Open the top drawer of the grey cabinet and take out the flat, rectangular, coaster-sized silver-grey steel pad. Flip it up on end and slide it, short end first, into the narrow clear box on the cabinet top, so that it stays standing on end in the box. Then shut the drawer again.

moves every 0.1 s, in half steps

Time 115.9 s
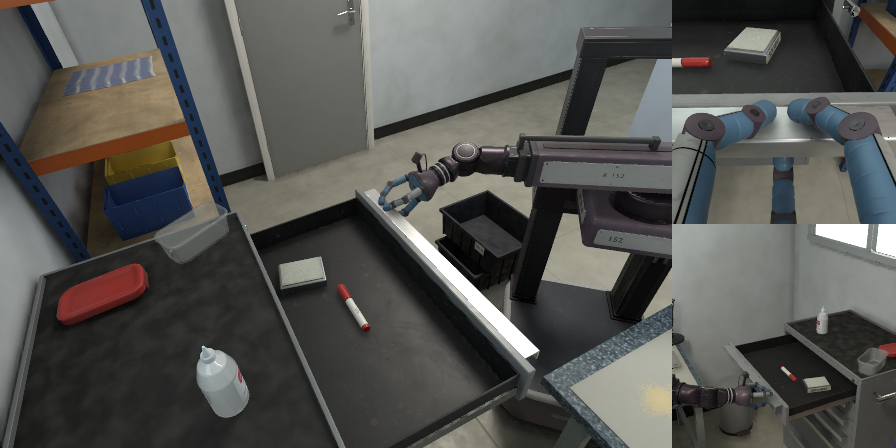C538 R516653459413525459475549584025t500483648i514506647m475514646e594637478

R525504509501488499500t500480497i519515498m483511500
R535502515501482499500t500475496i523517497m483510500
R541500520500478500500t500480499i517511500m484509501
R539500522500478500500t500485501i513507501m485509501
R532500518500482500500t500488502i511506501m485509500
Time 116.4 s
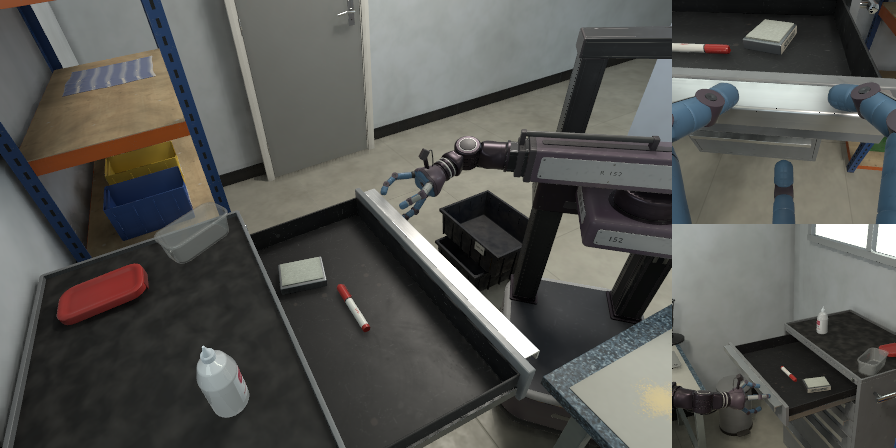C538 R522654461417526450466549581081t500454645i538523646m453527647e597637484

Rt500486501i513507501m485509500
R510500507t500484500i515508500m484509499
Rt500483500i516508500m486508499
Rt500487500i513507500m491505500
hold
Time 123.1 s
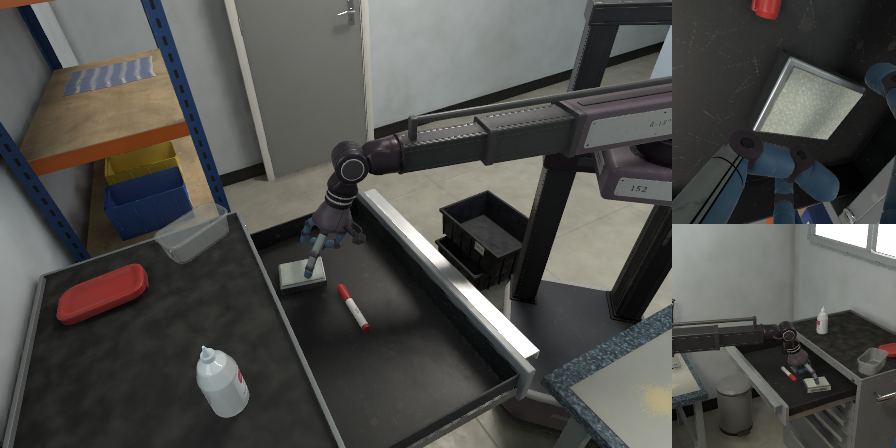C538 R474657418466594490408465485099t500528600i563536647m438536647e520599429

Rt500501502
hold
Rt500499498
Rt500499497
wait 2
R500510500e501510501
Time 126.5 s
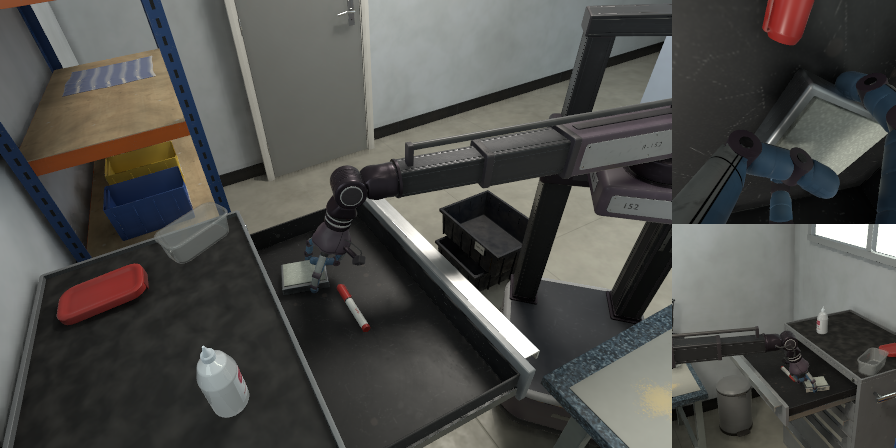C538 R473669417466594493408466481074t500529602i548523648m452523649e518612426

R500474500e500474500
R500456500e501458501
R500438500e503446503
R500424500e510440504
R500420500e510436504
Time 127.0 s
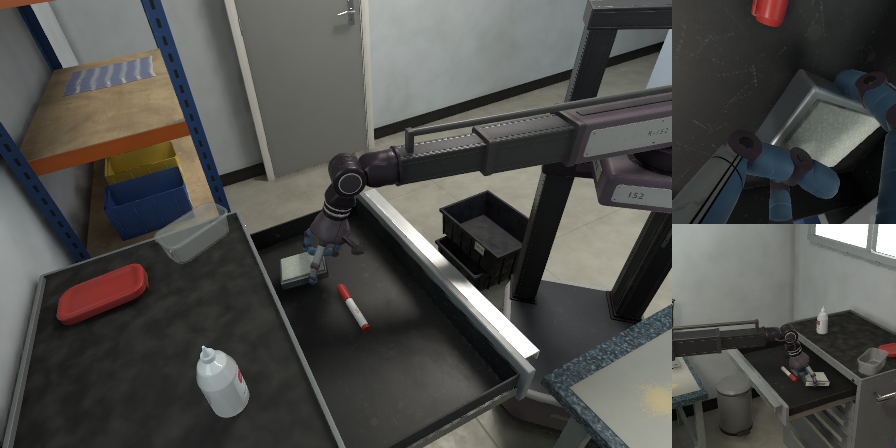C538 R473660417466594493408465481073t500529602i548522648m453522649e518604426

R500424500e509436502
R500424500e506438503
R500424500500500497500e504438501
R500424500e504438501
R501424501e504438501
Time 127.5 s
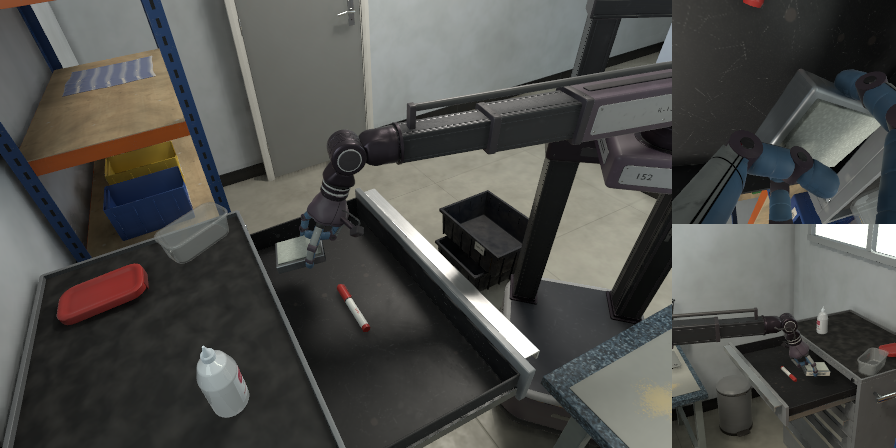C538 R473648417465593493409464481073t500529602i548522648m453522649e519591427

R500426500e503438500
R500426500e503438500
R501430499e499438499
R501438499e494438497
R501454499e494452497
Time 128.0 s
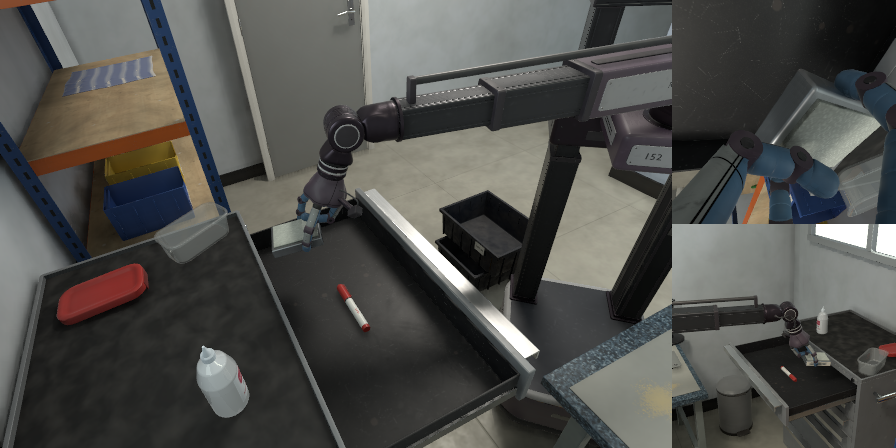C538 R473635417466594493408465481073t500529602i548522648m453522649e519579427

R500472500
hold
hold
hold
R503500500507494498500
R504502501515488498500
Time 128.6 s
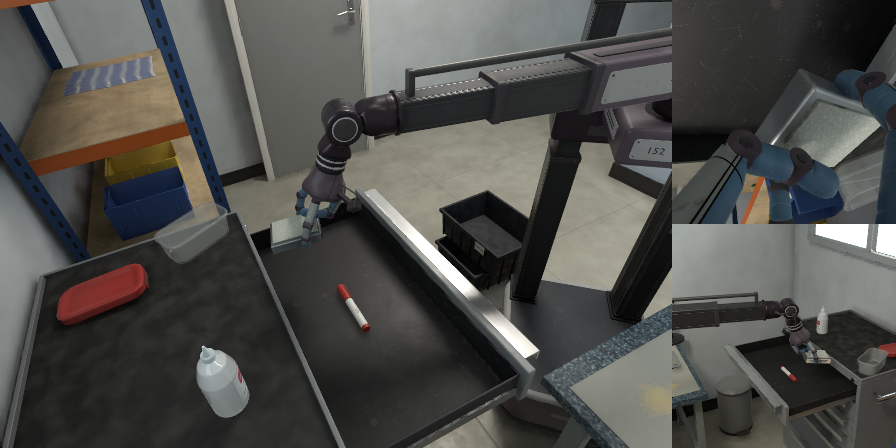C538 R473633417467594493408466480073t500529602i548522648m453522649e518575426

R504504504531476495500
R502502507542468495500
R496500510549460493500
R489492512554458494500
R482486514556458494500
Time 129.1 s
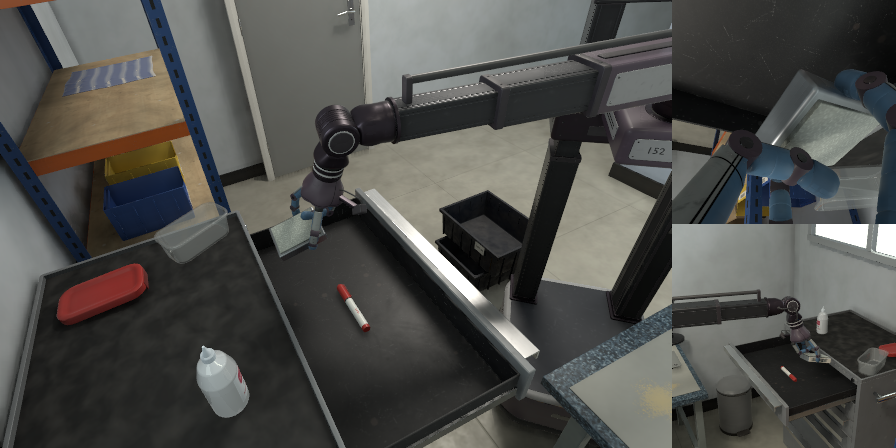C538 R473634419470594514415480451073t500529602i548522648m453522649e516575418

R475478515558458495500
R467474516558460495500
R460468515558460495500
R454462515558460495500
R448454513558460495500
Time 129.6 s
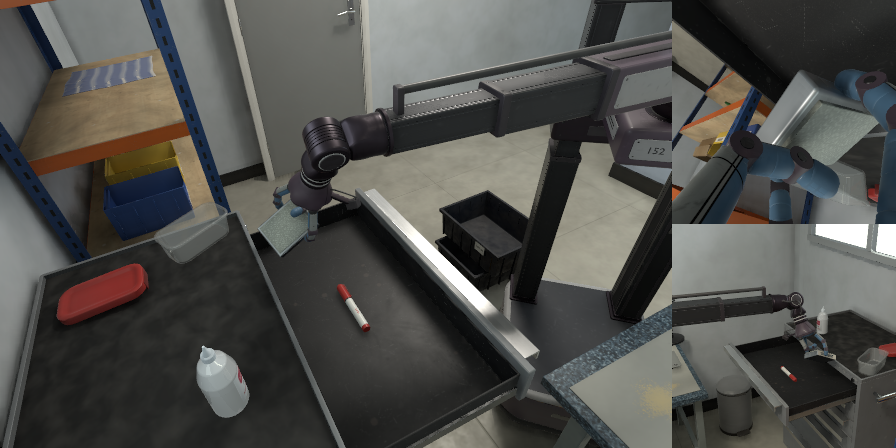C538 R467629423466586538430504429073t500529602i549522648m453522649e511576407

R444450509558460495500
R440444508559460494500
R435442504559460494500
R432438501559460494500
R429436495559460491500
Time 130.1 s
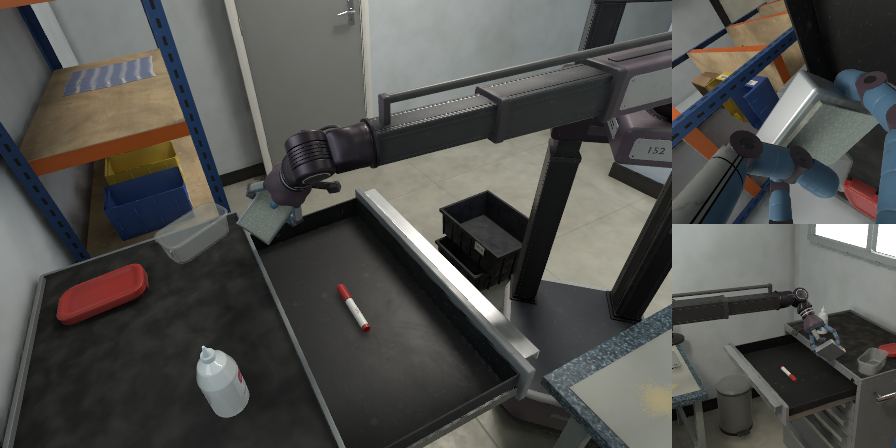C538 R455618425457569558452536420073t500529602i549522648m453522649e505575398

R426436493559462491500
R423436490559462488500
R420436487559462488500
R417438485559462485500
R413442483557462481500
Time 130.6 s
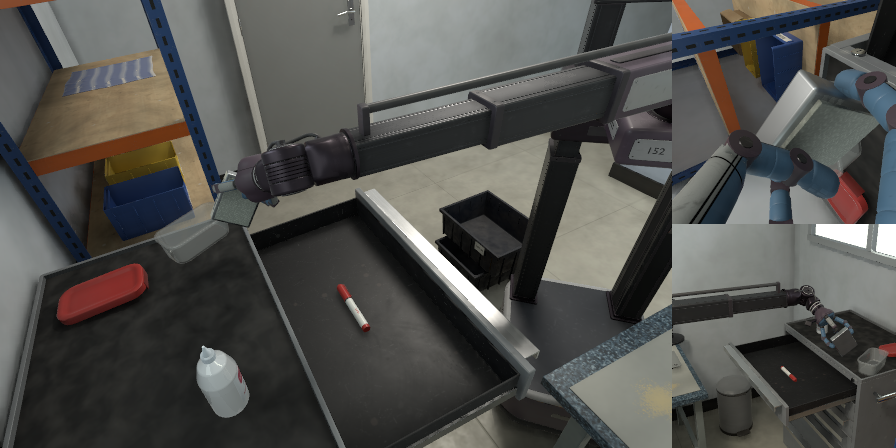C538 R438604423444547568478571433073t500529602i549522648m453522649e497576391

R408448482555462477500
R404454484554462476500
R399466487549460472500
R395478492545458468500
R391496499538458464500
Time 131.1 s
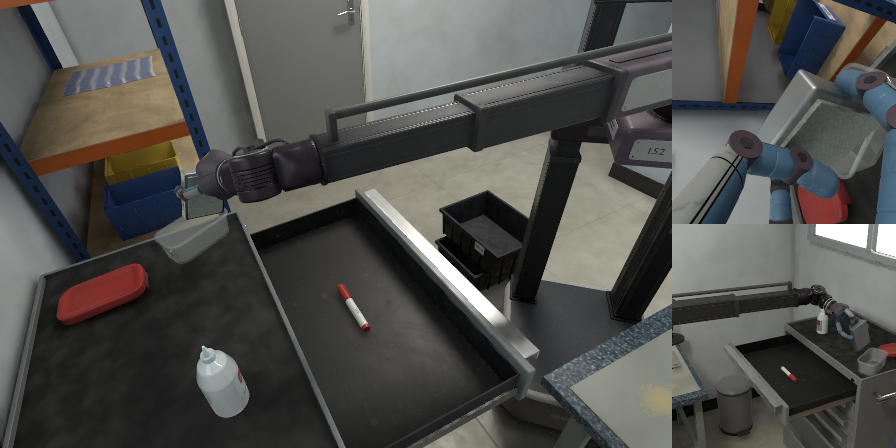C538 R418597421433535566508591460073t500529602i548522648m453522649e484576388

R393512509531458463500
R411520512519466466500
R435522512510474474500
R464516508503484484500
hold
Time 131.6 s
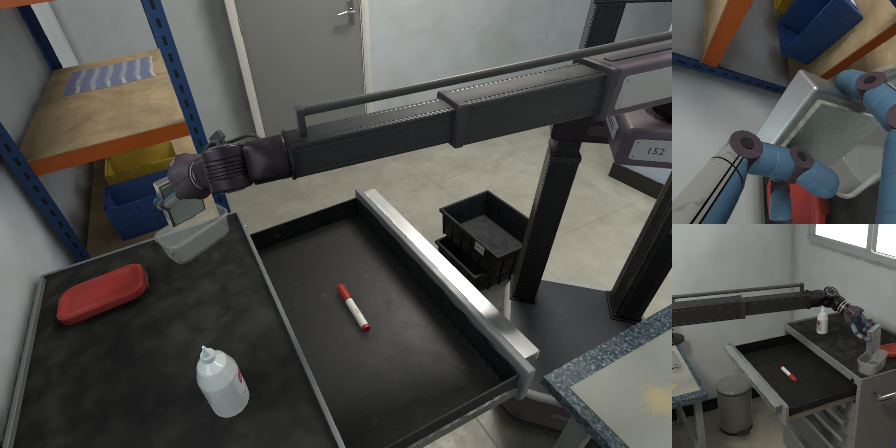C538 R404601422429541557531591474073t500529602i548522648m453522649e472576394

hold
hold
hold
R500500500
R500508500e499508499
R500524500e499524499
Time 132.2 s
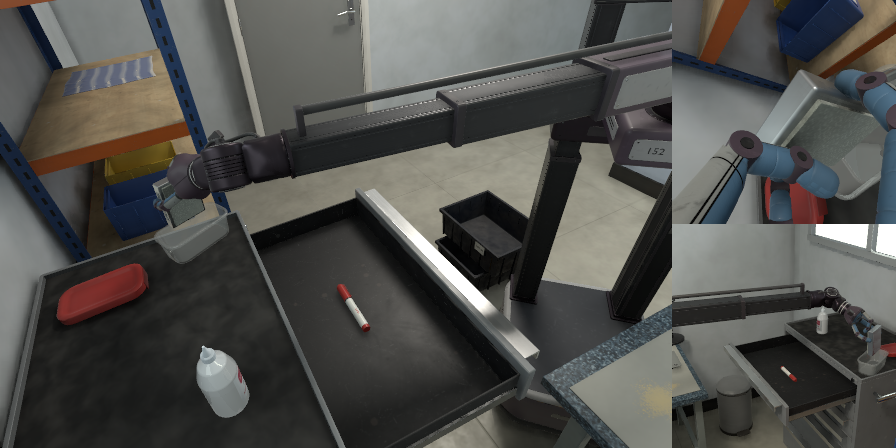C538 R403601422428541556532591474073t500529602i548522648m453522649e471576395

R500544500e497540500
R500564500e497556500
R500572500e497562500
R501574499e497564500
R501572499e499562501
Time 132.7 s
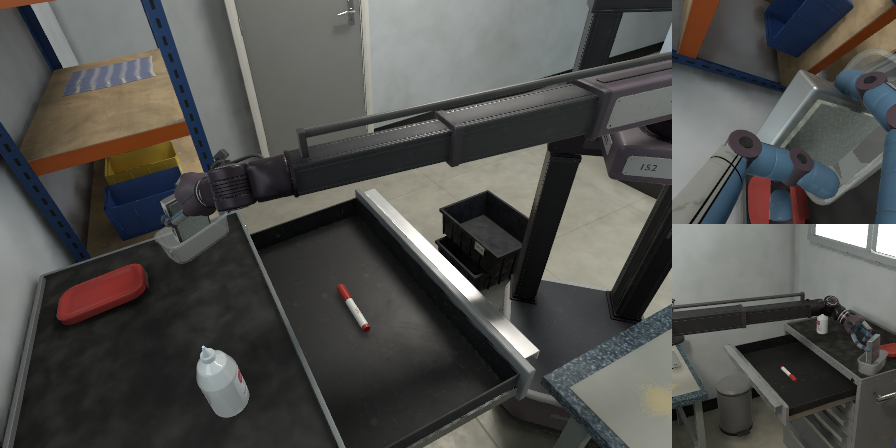C538 R403613422429543556533590473073t500529602i548522648m453522649e471585395

R501562499e501562499
R500546500e503554497
hold
hold
hold
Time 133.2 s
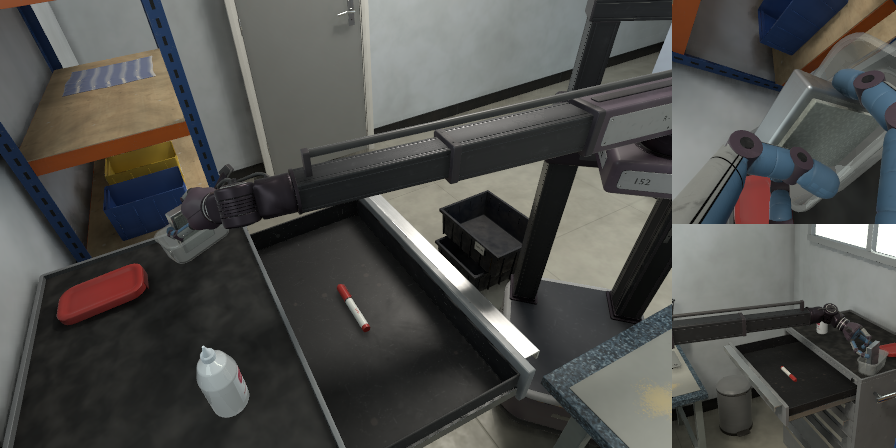C538 R403620422428541556532591474073t500529602i548520648m453522649e471595395

hold
Ri504504500m497503500
Ri517510498m485509498
Ri521513496m481512497
Ri518512496m483511497
R500500500i503506499m497505499
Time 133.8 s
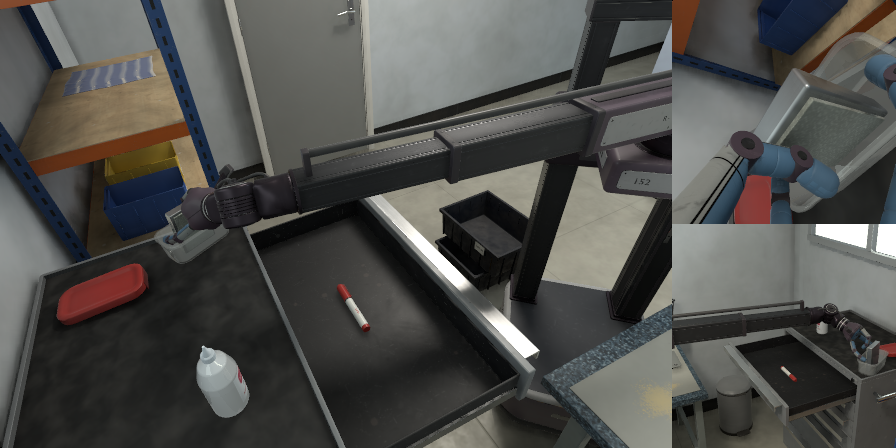C538 R403620422428541556532591474103t500529602i568533645m434534647e471595395

Ri494502501m505501500
Rt500499499i491500502m507499500
Rt500499498
hold
Ri498500500
hold
Rt500500501
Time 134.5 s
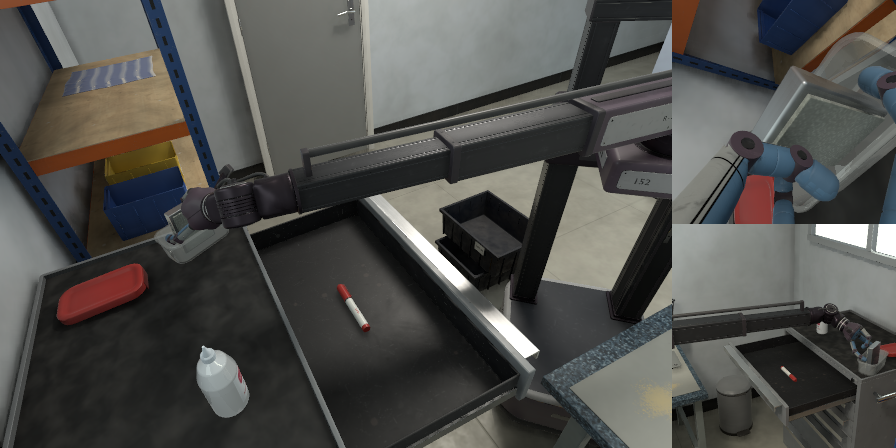C538 R403620422428542556532591474092t500528600i558534647m441533647e471595395

hold
Rt500501502
R501498499501500501500t500500501
R509486490506500505500t500500498
R522474479509502511500t500499497
R542462462514508515500
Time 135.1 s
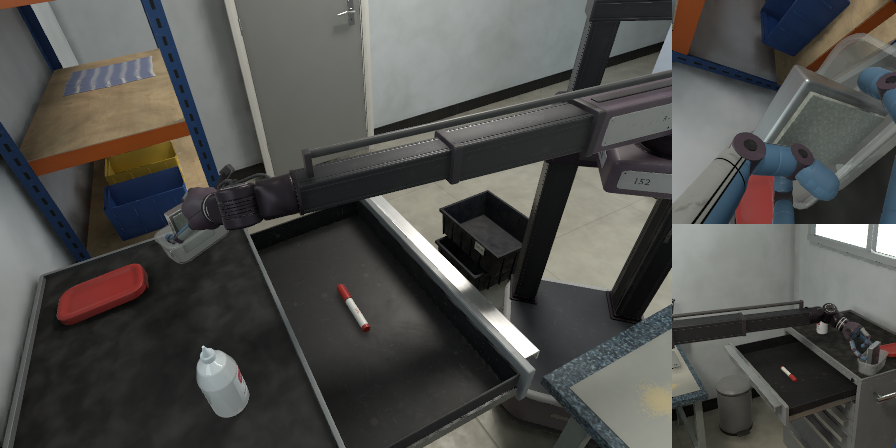C538 R404619421428539557531592476092t500528600i558534647m441533647e473595394

R561458450514514518500
R584466449509522516500
R601478456502528515500
R618490482494536513500
R632502506489540512500t500500501
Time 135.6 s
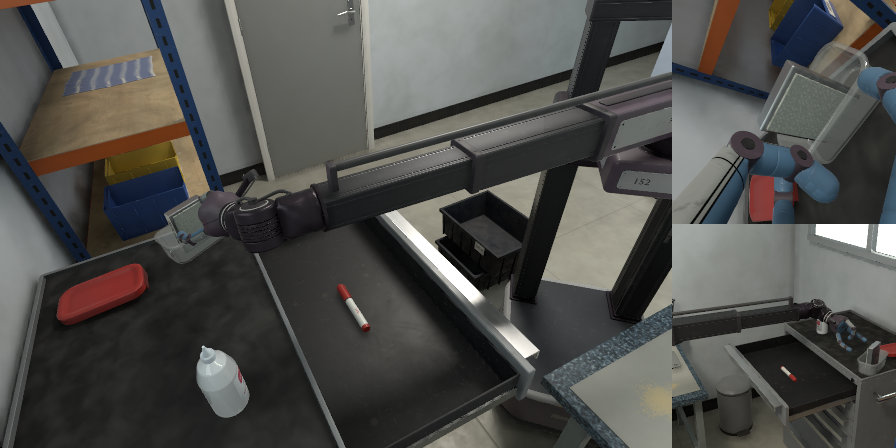C538 R420613413433529568518596476092t500527599i558534647m441533647e484595381

R638508532485542511500
R640514550484542509500
R637516566482540511500t500501502
R633518574482540511500
R630520579482538511500
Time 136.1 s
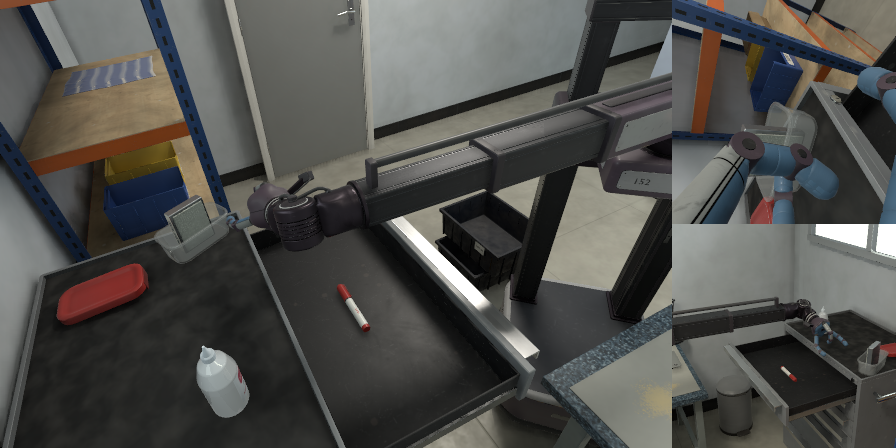C538 R447615423451533580503593463092t500528602i558534647m441533647e500595383

R629522581482538511500t500500498
R628524582482536511500t500499497
R629526581482536511500
R629528581481536510500
R629530581479536511500
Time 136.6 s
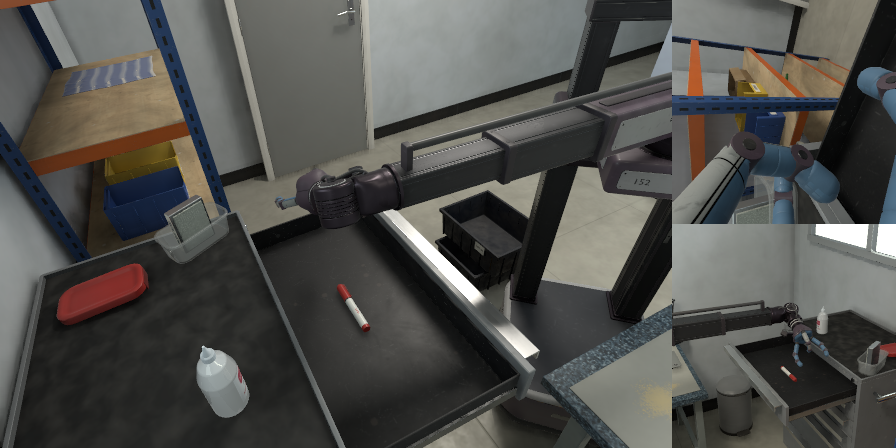C538 R472620439468540586486587454092t500527599i558534647m441533647e515595395

R629532581477536511500
R629534578477534511500t500500501
R630536574474534511500
R631542572474534511500
R633546568471536511500t500501502
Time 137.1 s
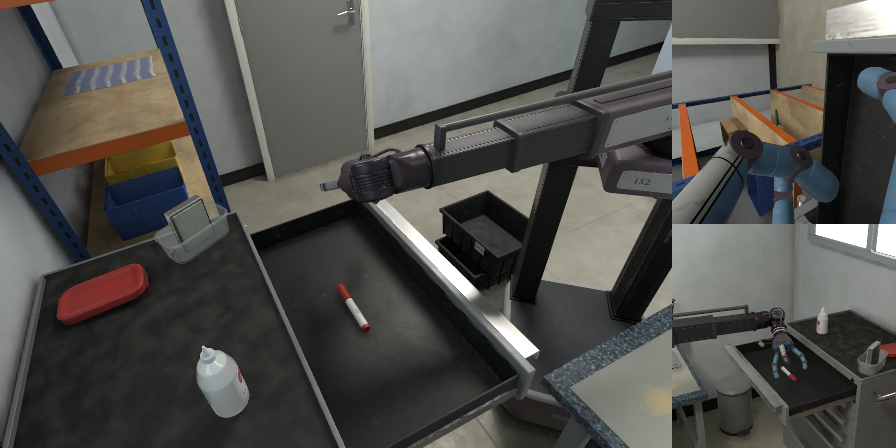C538 R498627454484552584468578446092t500527600i558534647m441533647e531595410

R631552564468536512500
R626556557464536513500t500501502
R620560546461534513500
R611560535458534514500t500499498
R600560523458532514500t500499497
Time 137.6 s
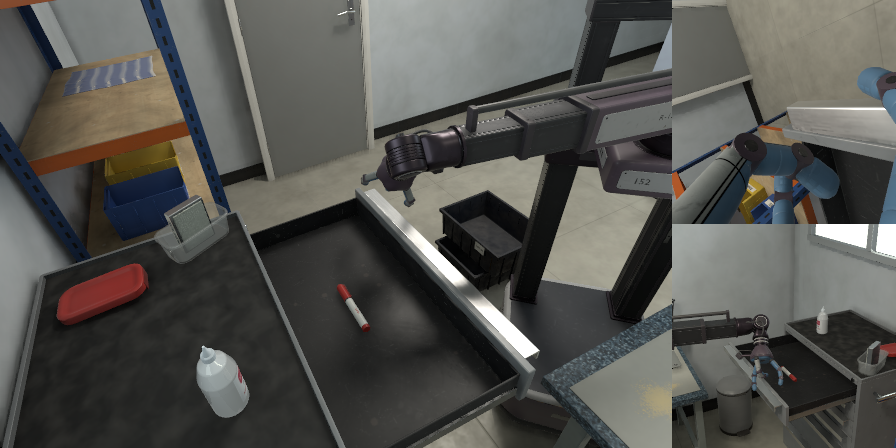C538 R522638464497570571448560439093t500528602i558534647m441533647e549595426

R588558512457530515500
R578556503455528514500
R568552494454526515500
R559546485454526515500
R548542479454526515500
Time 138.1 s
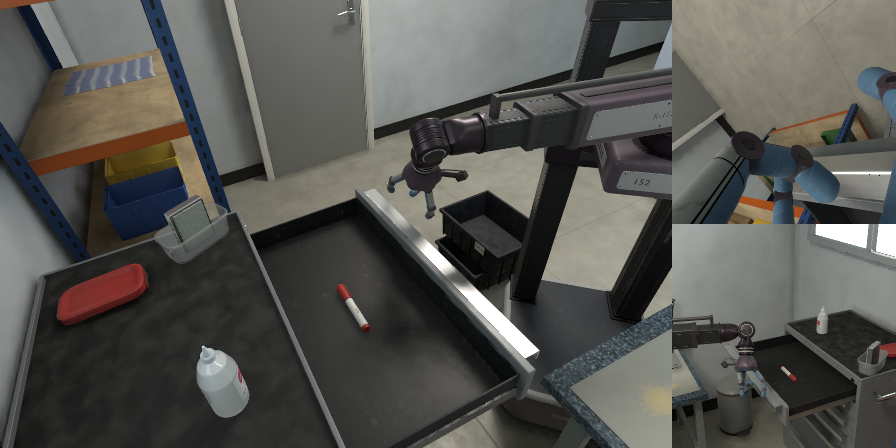C538 R536648464500586551433538436092t500528599i558534647m441533647e562595438

R542536474454526515500t500500501
R534530468453526517500
R528524463453526517500t500500502
R519518458453526517500t500501502
R510514456454526515500
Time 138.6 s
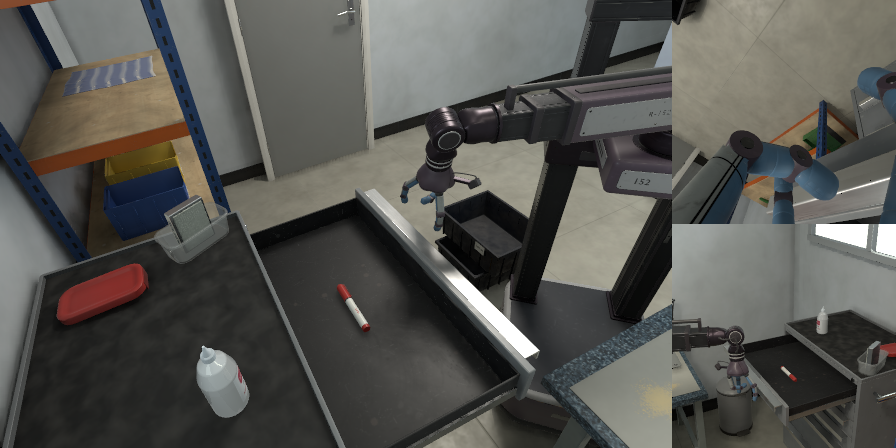C538 R544655457496598520418508443092t500528601i558534647m441533647e572595447

R497508452457524515500
R487502451458524514500t500499498
R473500455468518512500t500499497
R462498458476514508500
R450498463
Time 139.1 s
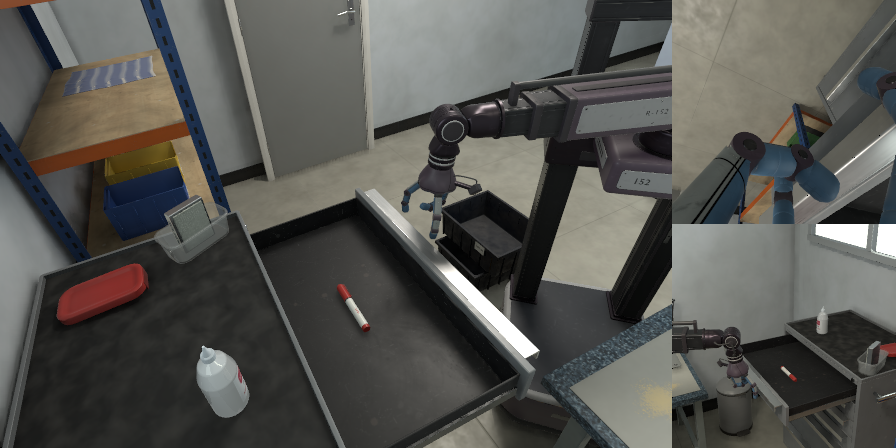C538 R541656447489599497411488456092t500528599i558534647m441533647e573595451

R439498464
R417500458
R394500448t500500501
R368500438i501509499m501507499
R356500433t500500501i501514498m502511498
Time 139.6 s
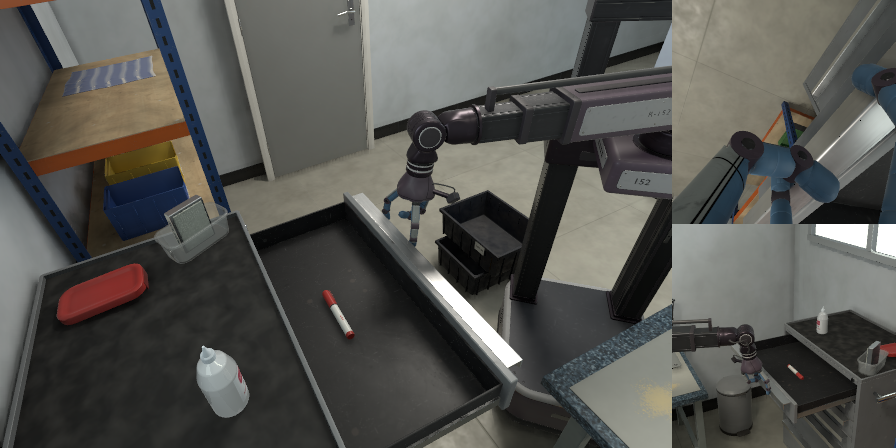C538 R526656439487599494411486458090t500528599i558529647m441530647e558595445

R353500430t500500501i502517497m502514497
R353500430t500501502i502517497m501513497
R352500429m499509498
R353500430i503506498m496501500
R353500430
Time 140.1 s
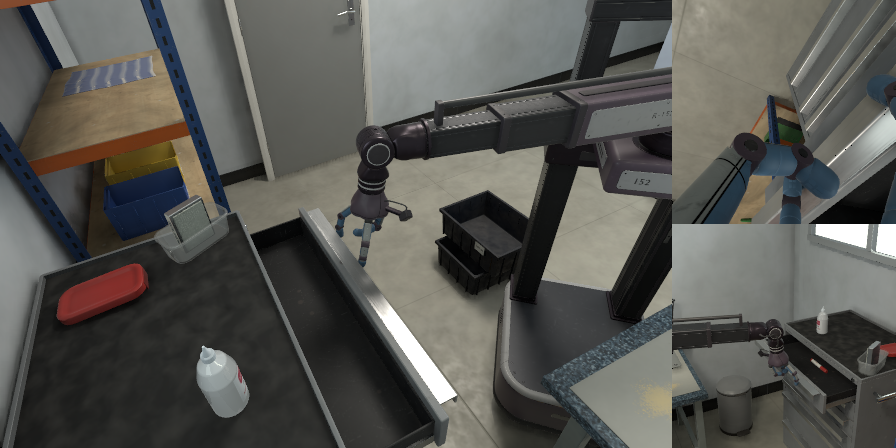C538 R498656426488599494411487457098t500528602i558542646m443542645e531595434

R355500429
R356500430t500499497i500487501m501486502
R362500432i500482502m502481503
R382500443i500480502m502486502
R408500455m502501500
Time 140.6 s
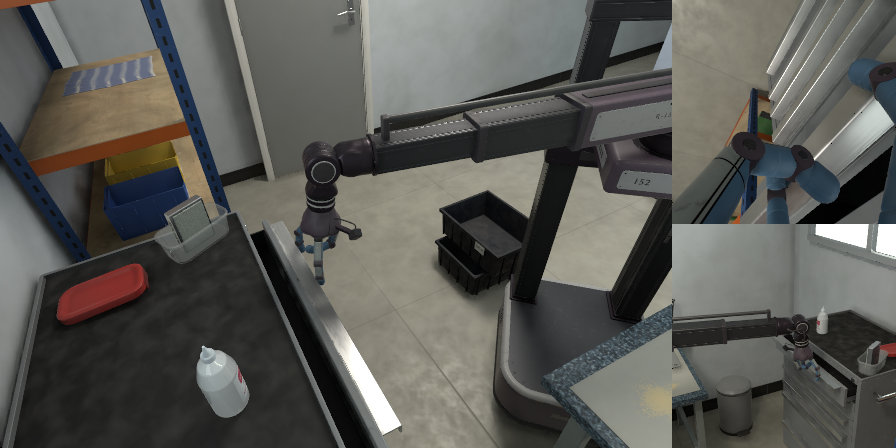C538 R474656415488599494411486457088t500528599i559524647m441524647e504595422

R436500469i498506501m502516498
R459500480t500500501i498515500m498521497
R478500488t500500502i500514499m494523495
Rm493523494
Rt500500502m496511497
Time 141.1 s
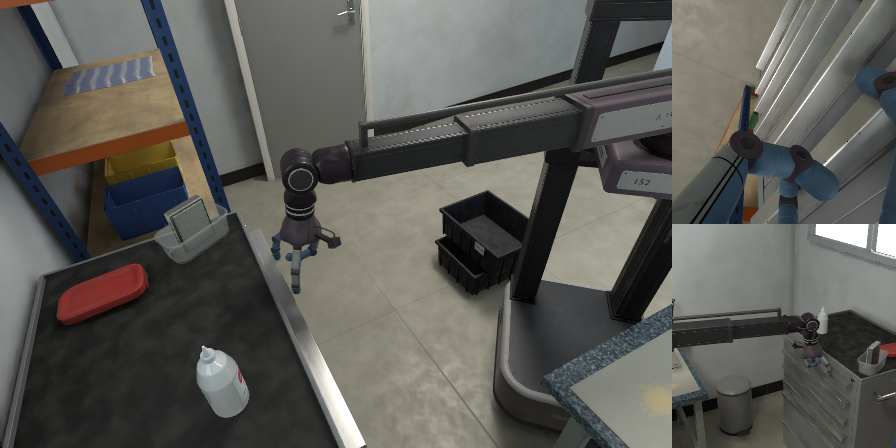C538 R464656409488599494410486458094t500528600i557532647m441540645e496595418

Rt500501502m498503500
Rt500501501m499496502
Rt500500498m500489503
R501500501t500490514i475485500m530478501
R518498510499498504500t500458539i479488500m525484500
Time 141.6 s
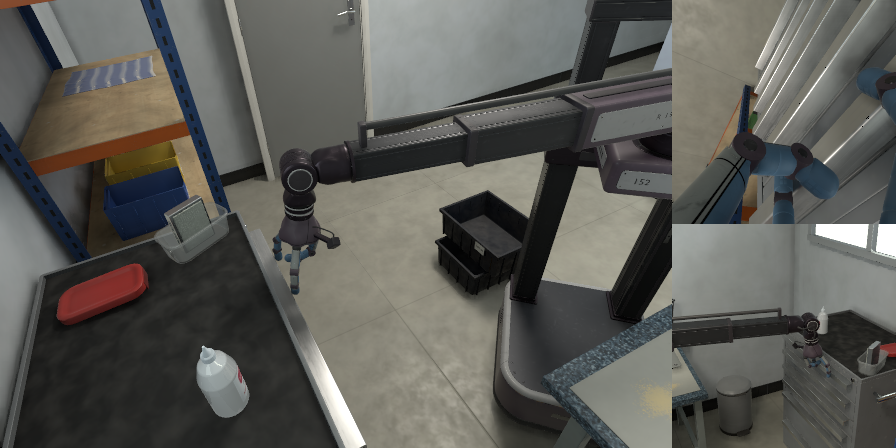C538 R463656409487599494410486458084t500526604i553531647m446530648e496595418

R538496518495498509500t500432542i489494499m512494498
R565494532492500515500t500432527i506503499m493505499
R586490542490500520500t500453509i513507500m486509500
R599488548490500523500t500469501i515509500m484510500
R597486547490500523500t500476499i516509500m484509500
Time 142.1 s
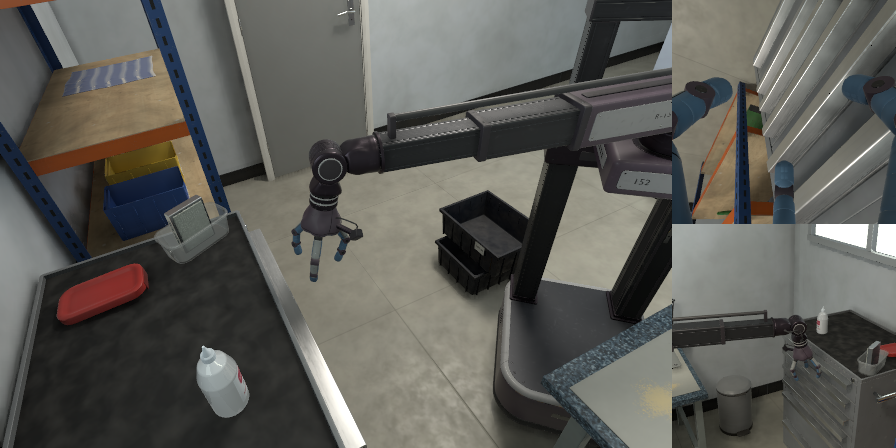C538 R474654415478597490412476458099t500445648i551529647m449530647e513595426

R581488538491500519500t500480499i516509499m484509499
R558490528492500515500t500483500i515509499m485509499
R533494517
Rt500492499i505503500m495503500
Rt500497499
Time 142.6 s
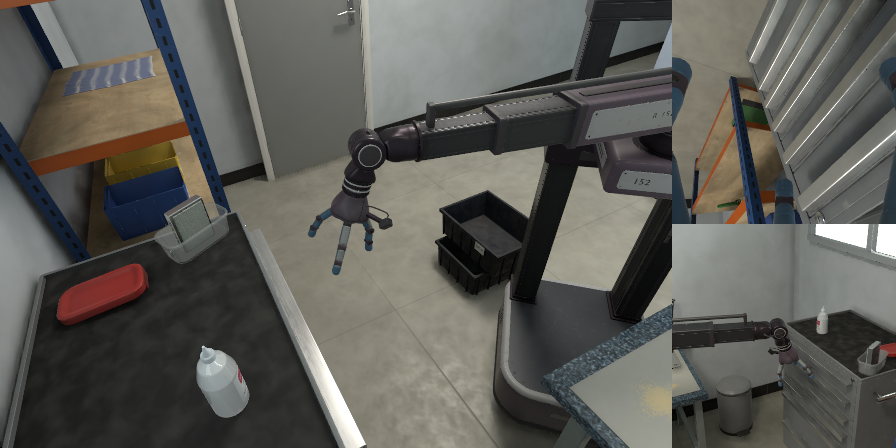C538 R486653420469594485415466460142t500419647i571541646m429541646e529595433

Rt500499500
hold
hold
hold
hold
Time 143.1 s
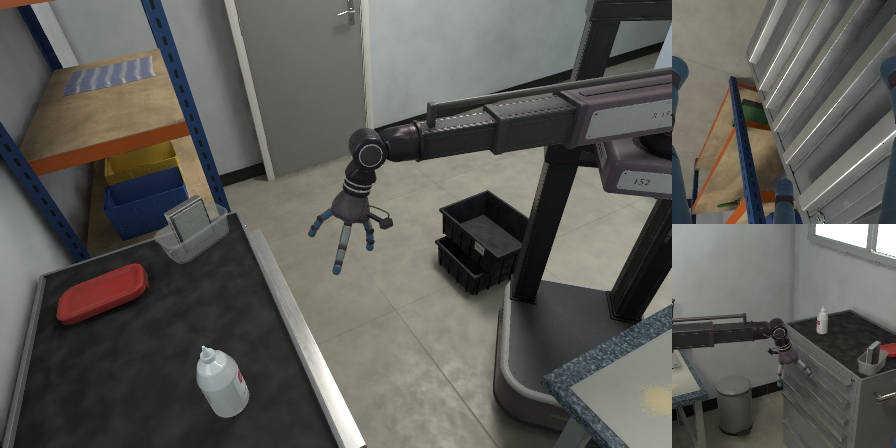C538 R486653420469594485415466460142t500418647i571541647m429541647e530595433

hold
hold
hold
hold
hold
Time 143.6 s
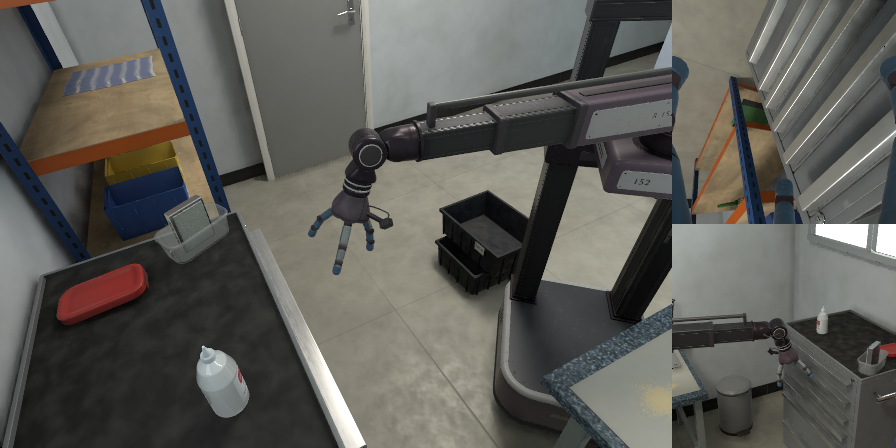C538 R486653420469594485415466460142t500418647i571541647m429541647e530595433

done
